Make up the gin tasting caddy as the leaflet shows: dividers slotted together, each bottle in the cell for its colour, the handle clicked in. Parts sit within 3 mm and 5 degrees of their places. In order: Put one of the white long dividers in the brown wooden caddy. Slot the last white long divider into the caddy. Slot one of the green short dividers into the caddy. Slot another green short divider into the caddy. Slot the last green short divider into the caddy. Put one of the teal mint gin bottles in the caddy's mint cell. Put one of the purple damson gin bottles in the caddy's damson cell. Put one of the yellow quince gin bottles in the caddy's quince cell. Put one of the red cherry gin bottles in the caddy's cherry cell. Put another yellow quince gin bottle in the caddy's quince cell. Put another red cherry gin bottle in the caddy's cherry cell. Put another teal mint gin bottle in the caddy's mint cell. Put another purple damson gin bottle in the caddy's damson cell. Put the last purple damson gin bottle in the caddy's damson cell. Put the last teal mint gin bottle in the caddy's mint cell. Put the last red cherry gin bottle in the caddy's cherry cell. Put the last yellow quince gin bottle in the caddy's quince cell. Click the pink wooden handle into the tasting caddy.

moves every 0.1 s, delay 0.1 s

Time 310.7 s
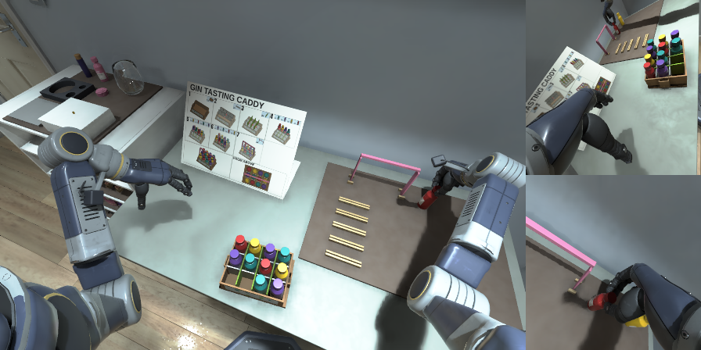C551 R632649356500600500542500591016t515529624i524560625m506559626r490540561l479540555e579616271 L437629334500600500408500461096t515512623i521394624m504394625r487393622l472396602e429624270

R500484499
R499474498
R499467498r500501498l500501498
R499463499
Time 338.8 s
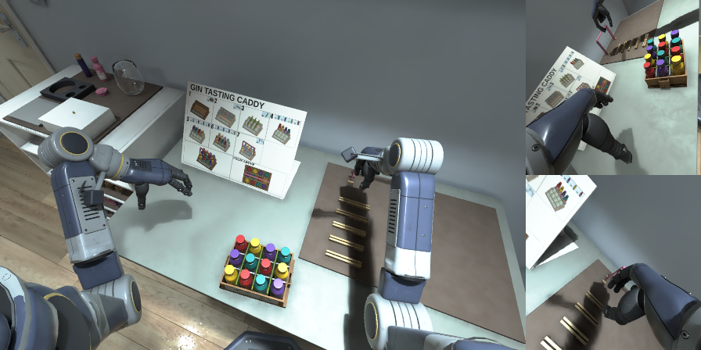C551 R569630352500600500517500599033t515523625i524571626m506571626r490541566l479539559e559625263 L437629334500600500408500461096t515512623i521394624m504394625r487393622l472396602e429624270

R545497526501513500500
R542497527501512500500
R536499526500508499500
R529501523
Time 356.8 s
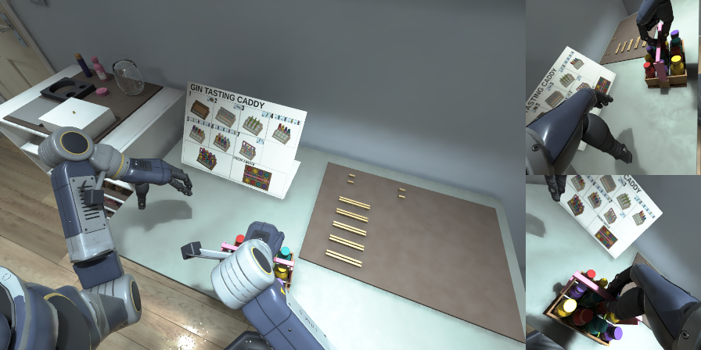C551 R496638302501600500524500597005t516534624i524554625m509553624r489543556l478541551e538630232 L437629334500600500408500461096t515512623i521394624m504394625r487393622l472396602e429624271

hold
hold
hold
R499504498t503526489i498491496m496486492
R499505498t504528488i498490496m496485491
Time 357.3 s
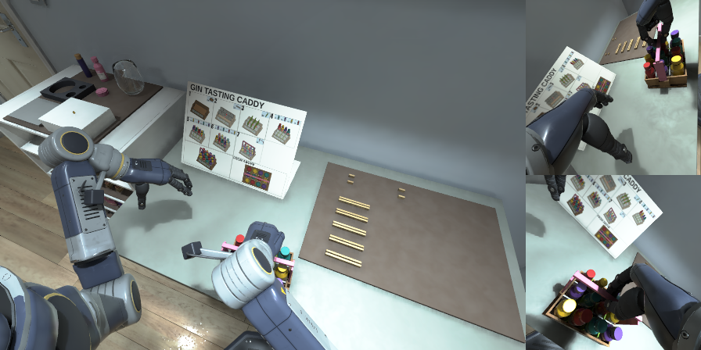C551 R496638302501600500524500597005t516534624i524554625m509553624r489543556l478541551e538630232 L437629334500600500408500461096t515512623i521394624m504394625r487393622l472396602e429624271

R499506498
R499506498m499485492
hold
Rt503523490i497490496
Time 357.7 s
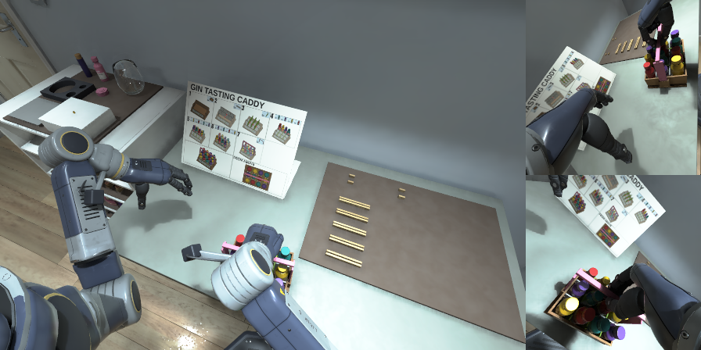C551 R496641301501600499524501597000t516541622i523552624m505548622r489543556l478541551e539630232 L437629334500600500408500461096t515512623i521394624m504394625r487393622l472396602e429624271

hold
hold
Rt501515494i499492497m500493496
Rt500505498i500497499m500498499
Rt500499500i500501500m500501500
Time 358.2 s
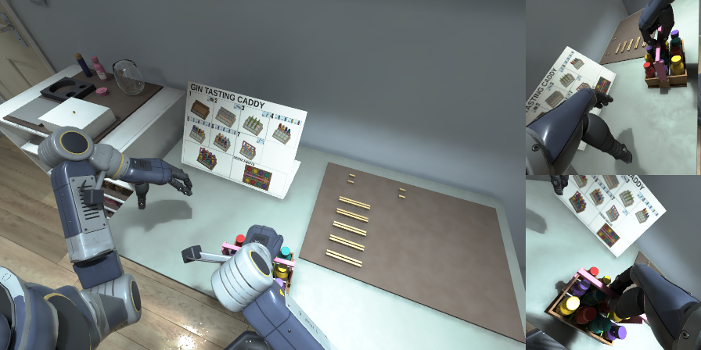C551 R496641301501600499524501597000t516541622i523552624m507547622r489543556l478541551e540630232 L437629334500600500408500461096t515512623i521394624m504394625r487393622l472396602e429624271

Rt500498500i500502500m499502500
R501497500t500498500i500504500m499503500
Rt500497500i500504500m500503500
Rt500487501i500514501m500517501r500499502l500499502
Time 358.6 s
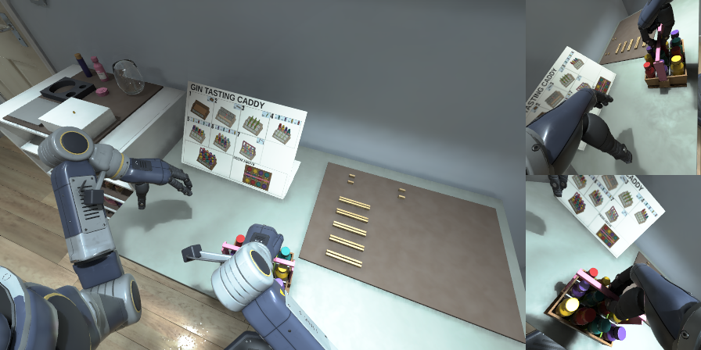C551 R496641301501600499524500597002t516536623i523555624m506551623r489543556l478541551e539630231 L437629334500600500408500461096t515512623i521394624m504394625r487393622l472396602e429624271

Rt499479501i501517501m500524501r500498506l501498505
Rt499483501i501515501m500523501r500499504l500499504
Rt499493500m500510501r500499503
Ri500503500r500500502l500500502
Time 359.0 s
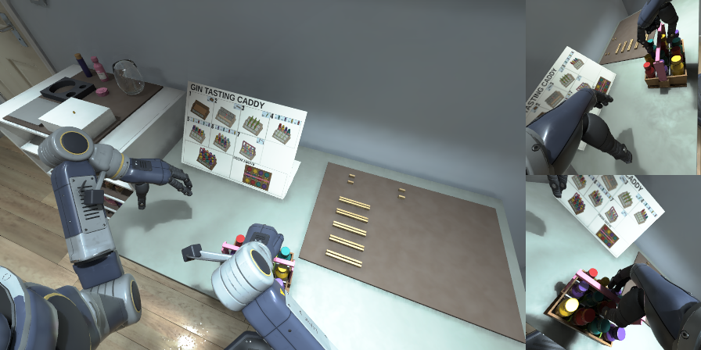C551 R496640302501600500524500597040t515518624i524572626m506575624r490541561l478540555e539630232 L437629334500600500408500461096t515512623i521394624m504394625r487393622l472396602e429624271

Rt500502500
Rm500499500r500500502
Rr500500502l500500502
hold
Rr500500502
Rl501500501
R501499499t500499500i500502500m500501500r500500502
R501494499
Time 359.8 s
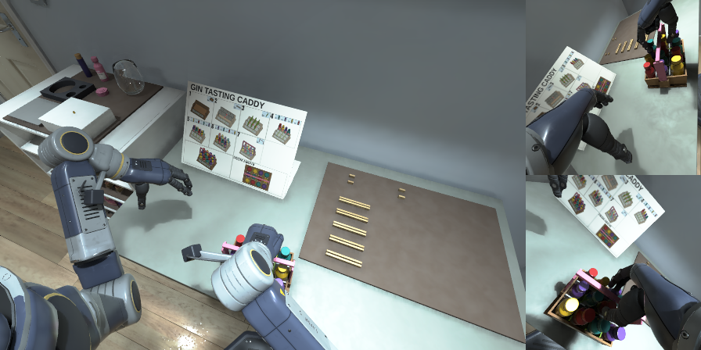C551 R496640302501600499524500597039t515520624i524573626m506574625r490541565l478540559e539630232 L437629334500600500408500461096t515512623i521394624m504394625r487393622l472396602e429624271

R501488499t500497500i500504500m500503500l500499501
R501481498
R501475498t500496500i500504500m500504500
R502472499t500496500i500503500e478493502
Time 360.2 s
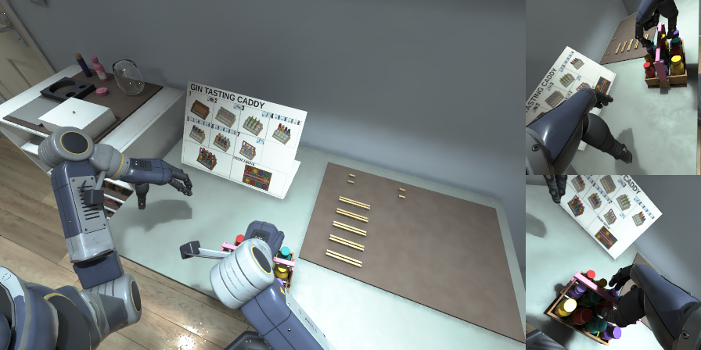C551 R496636301501600500524500597044t515518624i524577626m506577625r490541566l479539560e536630232 L437629334500600500408500461096t515512623i521394624m504394625r487393622l472396602e429624271

R506474501t500496500i500503500m500503500e480493502
R521481503500501500500t500494500i500505500m500505500e493498503
R537489505500502500500t500496500i500503500m500503500e507503503
R547495506500502500500t500493500i500507500m500507500e516505502
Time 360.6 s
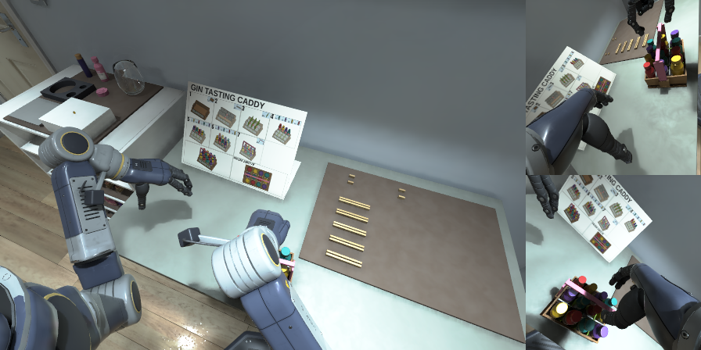C551 R500625302501600500524500597053t515513624i524581626m506581625r490541566l479539560e530628233 L437630334500600500408500461096t515512623i521394624m504394625r487393622l472396602e429624271

R552498507500502500500t500497500i500503500m500503500e519505501
R552498508501503500500t500492500i500508500m500508500
R550497508501503500500t500497500i500503500m500503500
R550498508500502500500t500492500i500508500m500508500
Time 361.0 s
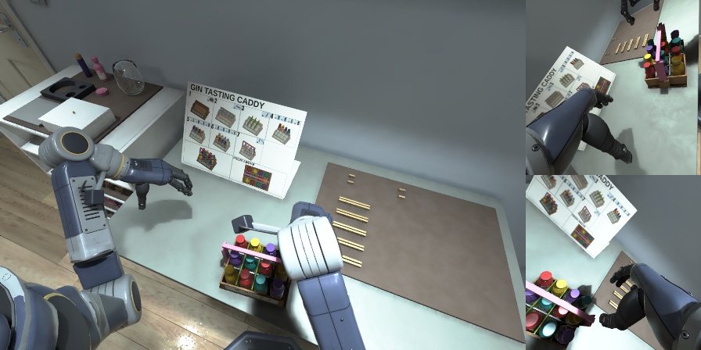C551 R521624306500600500528500596065t515507624i524587626m506587625r490541566l479539560e537630234 L437629334500600500408500461096t515512623i521394624m504394625r487393622l472396602e429624271

R550500507500502500500t500497500i500503500m500503500
R550500507501503500500t500491500i500508500m500509500
R550499507501503500500t500496500i500503500m500504500
R550498507t500491500i500507500m500509500
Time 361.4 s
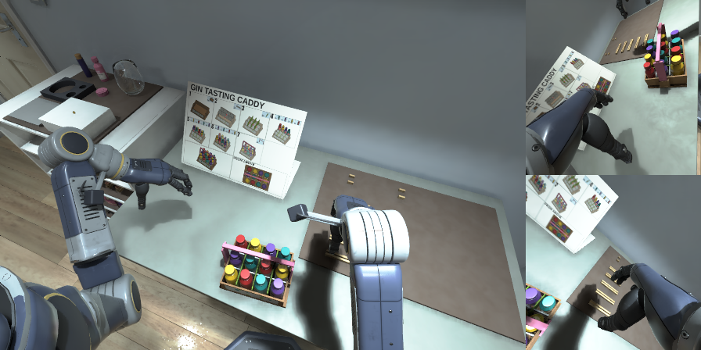C551 R543623310500600500531500595079t515500624i524594626m506594625r490541566l479539560e542631235 L437629334500600500408500461096t515512623i521394624m504394625r487393622l472396602e429624271

R549498507501502500500t500496500m500504500e487496517
R545499506501503500500t500493499i500507499m500507500
R539500505
R531500503500502499500t500496499i500504499m500505500
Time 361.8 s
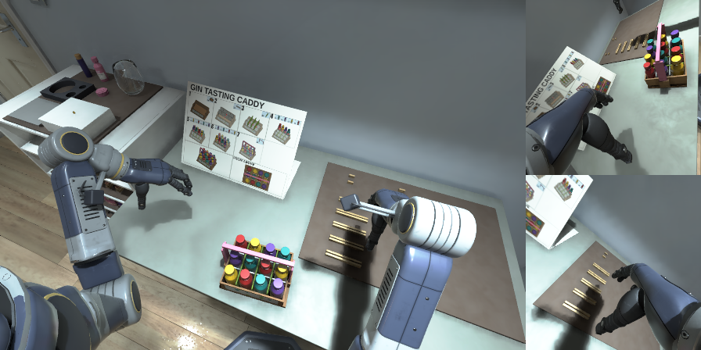C551 R563623313499600501534500594094t515492624i524602626m506601625r490541566l479539560e537629241 L437629334500600500408500461096t515512623i521394624m504394625r487393622l472396602e429624271

R522500502
R512500500
R504499499
hold
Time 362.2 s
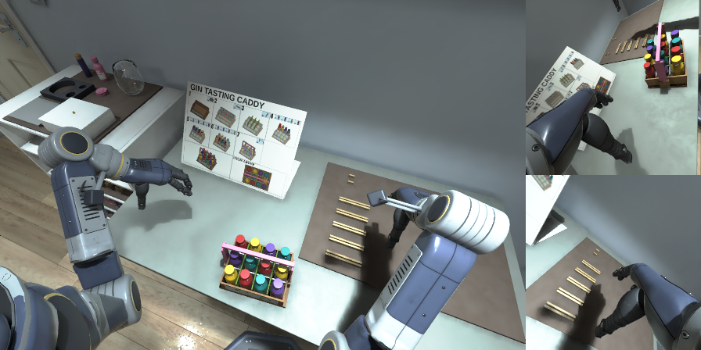C551 R573623314500600500536500593096t515489623i524605624m506606625r490541566l479539560e536628248 L437629334500600500408500461096t515512623i521394624m504394625r487393622l472396602e429624271

hold
hold
hold
R500500499
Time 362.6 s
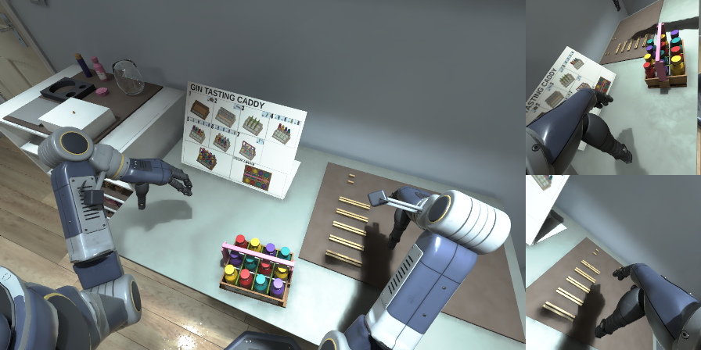C551 R573623314500600500536500593096t515488623i524605624m506606625r490541566l479539560e536628248 L437629334500600500408500461096t515512623i521394624m504394625r487393622l472396602e429624271

hold
R500500499
hold
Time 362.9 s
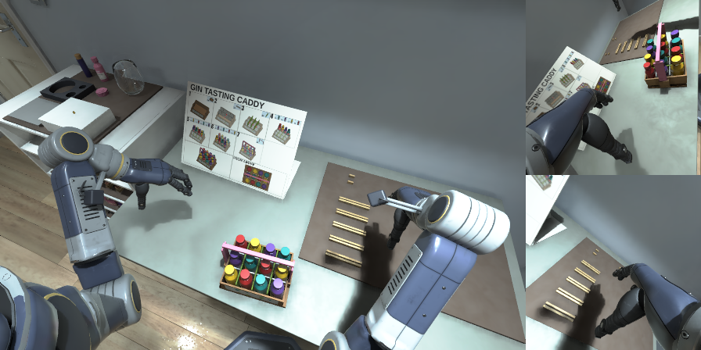C551 R573623314500600500536500593096t515488623i524605624m506606625r490541566l479539560e536628247 L437629334500600500408500461096t515512623i521394624m504394625r487393622l472396602e429624271

R500500499
hold
hold
hold
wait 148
done
